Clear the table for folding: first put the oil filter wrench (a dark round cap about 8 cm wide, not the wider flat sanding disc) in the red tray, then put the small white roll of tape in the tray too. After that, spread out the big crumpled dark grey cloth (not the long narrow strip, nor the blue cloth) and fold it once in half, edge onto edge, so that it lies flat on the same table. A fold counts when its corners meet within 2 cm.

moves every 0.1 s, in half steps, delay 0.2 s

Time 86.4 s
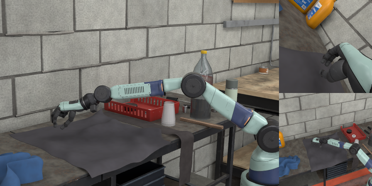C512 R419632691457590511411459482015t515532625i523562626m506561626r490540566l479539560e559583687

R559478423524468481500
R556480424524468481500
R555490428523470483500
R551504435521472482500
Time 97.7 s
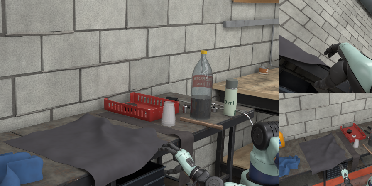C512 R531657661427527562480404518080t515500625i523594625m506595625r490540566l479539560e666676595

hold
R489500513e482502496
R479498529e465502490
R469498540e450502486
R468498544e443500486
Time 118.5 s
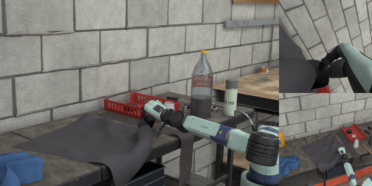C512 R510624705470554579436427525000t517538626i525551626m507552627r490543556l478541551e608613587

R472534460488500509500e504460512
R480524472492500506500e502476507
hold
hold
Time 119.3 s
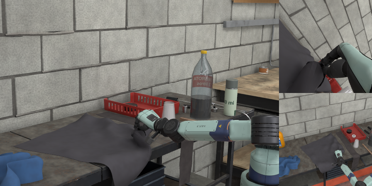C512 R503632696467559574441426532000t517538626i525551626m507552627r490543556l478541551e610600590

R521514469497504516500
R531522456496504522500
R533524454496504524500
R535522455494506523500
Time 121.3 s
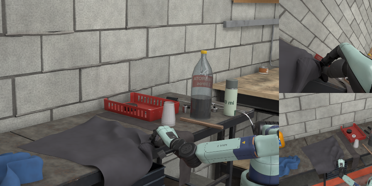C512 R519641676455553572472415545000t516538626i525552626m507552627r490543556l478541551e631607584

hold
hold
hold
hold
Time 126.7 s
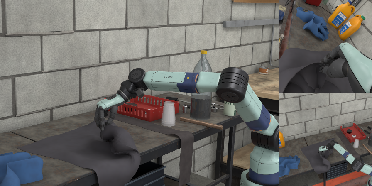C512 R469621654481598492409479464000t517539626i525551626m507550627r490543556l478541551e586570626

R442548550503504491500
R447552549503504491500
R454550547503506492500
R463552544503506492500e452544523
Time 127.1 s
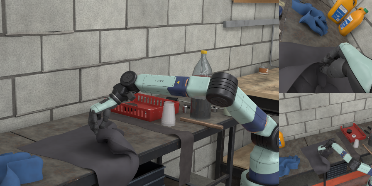C512 R461627660485599494407484466000t517539626i525551626m507550627r490543556l478541551e578575630

R470552542502504494500e457542521
R475554540502504494500
R477554541502504494500
R479550535502504494500
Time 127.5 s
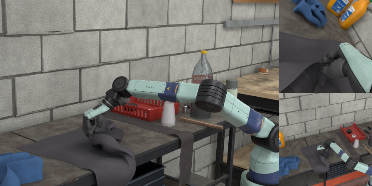C512 R455636668490599496406489468000t517539626i525551626m507550627r490543556l478541551e568584635

R482548534504502495500
R485542524
R486540523t503545475
R476536526499502502500m497476484
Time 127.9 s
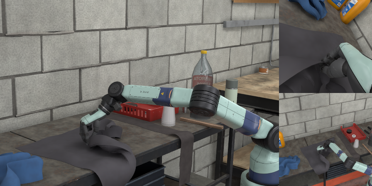C512 R452643673493600497405492470000t518540626i526552626m506551628r490543556l478541551e563588639

R465530534499504504500i491477489
R451526542500506506500m497473482
R445522546500506506500
R443522548499506508500
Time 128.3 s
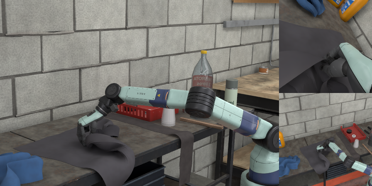C512 R448645677493600497405492471000t520542625i527554627m506556630r490543556l478541551e561590642

R441522547499506508500i491474488m497471480
R442520545501506509500
R441522547501506509500
R441522547501506509500
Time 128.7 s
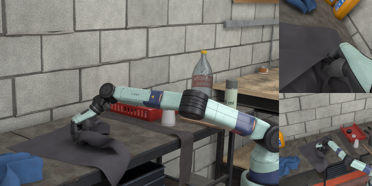C512 R440645684490599496404489475000t519543625i526555627m506557631r490543556l478541551e555595650

R441522547499506508500
R444522546499506508500
R449522541499506508500
R461522531
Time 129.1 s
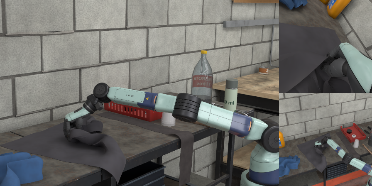C512 R430644691486599496403486478000t519544625i526556627m506557631r490543556l478541551e550603664

Rt502540477
hold
hold
hold
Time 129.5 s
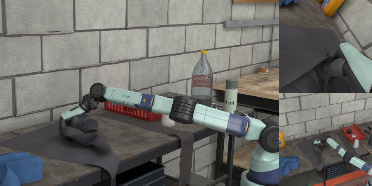C512 R425644695484599496403484480000t519544625i526556627m506557631r490543556l478541551e548606671

hold
hold
hold
hold
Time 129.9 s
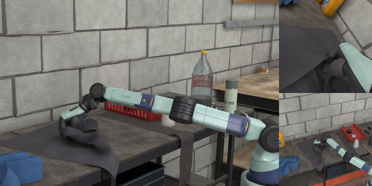C512 R425644695484599496403483480000t519544625i526556627m506557631r490543556l478541551e548606672

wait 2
R497516503501500503500m497471482
R497510503t500529484i494480491m498479487r500500501l500500501
R497510503503502503500t497502496i498501499m500499494r500497503l501499503
Rt496476500i500515499m500516495r500498506l501498507
R498510499t495471501i502517498m499519497r500499508l500499504
R498506499501500503500t494465502i500518497m499519496l500499502
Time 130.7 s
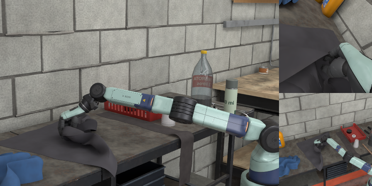C512 R425644696483599496403483481000t520545623i523561628m507560629r490541558l479541553e548606671

Rt496476499i500509499m499509498r500500504l500500502
R500500500t497484498i500502500m500501499
hold
Rt499495500l500500501
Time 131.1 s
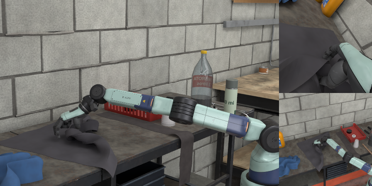C512 R425645695482598497404482481051t514512624i524578625m506579624r490540565l478539558e548606670

Rt500499501
Rt500501501
Rt501503501l501500501
Rt501504501
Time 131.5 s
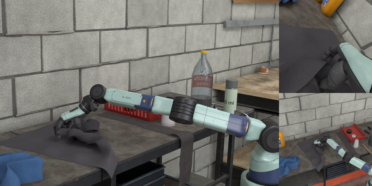C512 R425645695482598497404482481054t513508623i524577626m507577625r490540566l478539559e548606670

R503492499t501505501
R505472498t501505500
R509448493t501505500
R513428488500500500500
R517418476501502498500
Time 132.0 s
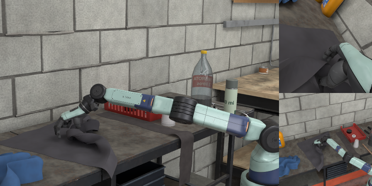C512 R425643695482598497404482481048t515514624i524577626m507577625r490540566l479539560e549604669

R520414461500506494500
R523412442501508492500
R523420428502510488500
R525434418502510488500
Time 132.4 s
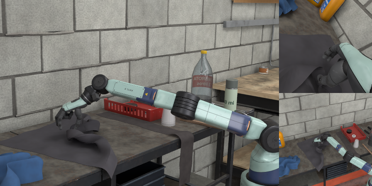C512 R428632692483598498403483482046t515516624i524577626m507577625r490540566l479539560e550600667

R523456404502508488500
R522474395501504490500
R520492388501500490500
R520502384501500490500
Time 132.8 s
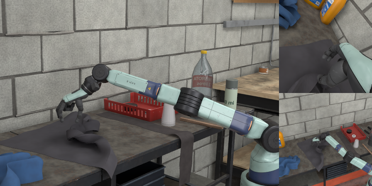C512 R432621680489599499402489487046t515516624i524577626m507577625r490540566l479539560e553595661

R520506382501500490500
R518508388501500490500
R517508404501500492500
R513506428500500494500
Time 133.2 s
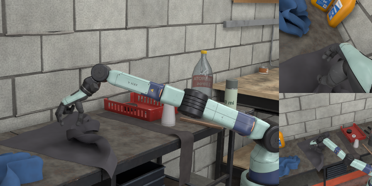C512 R435620662494600500401494487046t515516624i524577626m507577625r490540566l479539560e556594651

R509504457
R504502478
R500500494501500498500
hold
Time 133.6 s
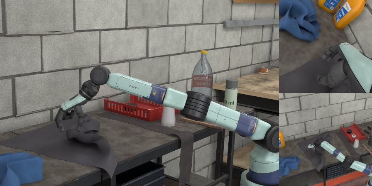C512 R437621648498600500401498487046t515516624i524577626m507577625r490540566l479539560e557595645

hold
R500500500
R500502500t500503500i500496500m500497500
R503524499499498502500t500511500i500487500m500488500
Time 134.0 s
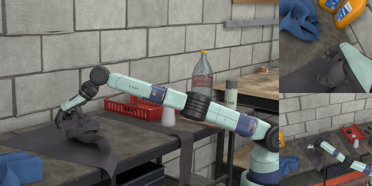C512 R437621647499600501401499487046t515516624i524577626m507577625r490540566l479539560e557595646

R505552498499498504500t500511500i500487500
R506580494499496504500t500511500i500493500m500489500
R509594493499496504500t500503500i500495500m500495500
R509596493499496504500t500503500m500497500
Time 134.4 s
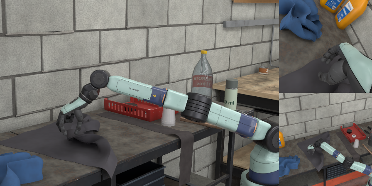C512 R438626647498600500401498486025t515526624i524565626m507566625r490540566l479539560e558596643

R508594494498496506500i499497499
R506580496t501511497i499494498m500495498r500500498l500500498
R503562497t500502500i500499500m500499500r499500500l500499500
R496540488t501508498i500497499m500496499r500500499l500500499
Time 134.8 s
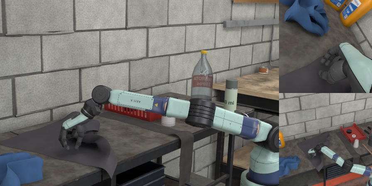C512 R439641646496600499401495484017t515530624i523561625m507562625r490540566l479539560e560599634

R485526478t499497501i500503501m500502501r500500501l500500501
R474514465
R465506456
R461506448t501497501
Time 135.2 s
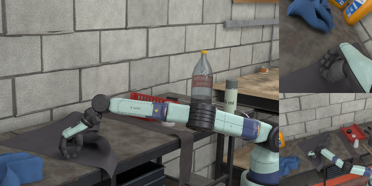C512 R438647644495600499401495484010t515535623i523560625m507560625r490540565l479539559e561602631

R461504444t502498501
R475486457
R493460476t503499501
R512434496t503500501
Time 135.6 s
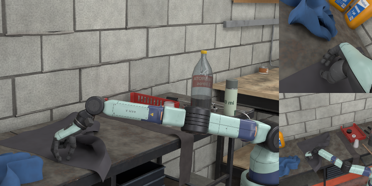C512 R432647635495600499401495484016t513531624i523561626m507562625r490540566l479539559e556607638

R523418508t501501500
R532414518499500502500t500501499
R537412526501502504500t499501499
R546410533500504506500
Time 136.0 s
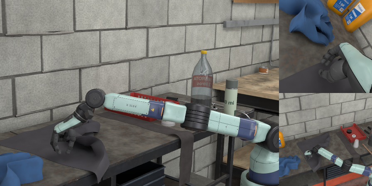C512 R433638635495600499401495484015t516531625i523561626m507562625r490540566l479539559e557604638

R550412539500504506500
R550420539500504506500
R544432537501504504500
R530454523
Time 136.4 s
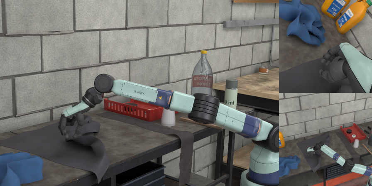C512 R440623640491600498401491485015t515532624i523561626m507562625r490540566l479539559e563594633

R516474514
R505490504500500500500
hold
hold
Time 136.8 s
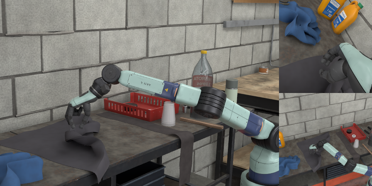C512 R445616644490599499401489487015t515532624i523561626m507562625r490540566l479539559e568588630

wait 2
R499498504497498503500
R493492508495496507500
R488486517492492510500
R481480523490490516500
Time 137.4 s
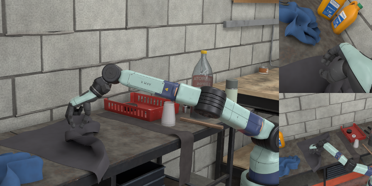C512 R445616644489599498402489486015t515532624i523561626m507562625r490540566l479539559e568587630

R476474532488486521500
R473464539486486529500
R471456553485488535500
R467446563486490540500
